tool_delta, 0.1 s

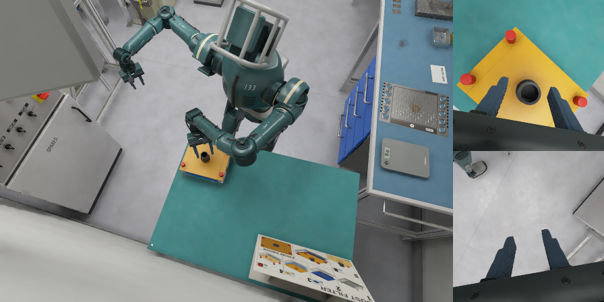R -535 1080 880, 0 100 0, -86 0 -52, 40. L -160 1094 472, 11 89 -44, -97 0 -25, 60. Base. Camera 1251, -5 91 40, 100 5 0

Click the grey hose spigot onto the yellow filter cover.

R500500500 L532474482503493493500 B500500500
